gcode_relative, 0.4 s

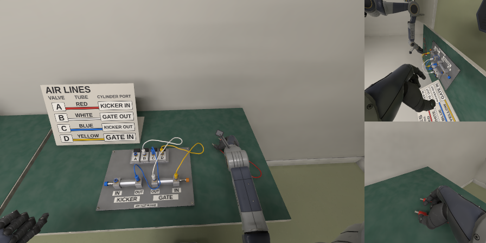R 558 -202 41, 46 38 -80, 64 -77 0, 14, tips 15 26 124, 15 67 126, 6 44 74, -10 40 66, -21 39 59. L 227 383 225, 79 4 -62, -5 100 1, 41, tips 16 -8 124, 15 -85 125, 6 -44 74, -10 -40 66, -21 -39 60. Base. Camera 111 -3 696, 68 -3 -74, -5 -100 0

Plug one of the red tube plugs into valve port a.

T1 G91 G1 X1.5 Y3.3 Z-8.6 A0.0 B0.0 C0.0 S14.3
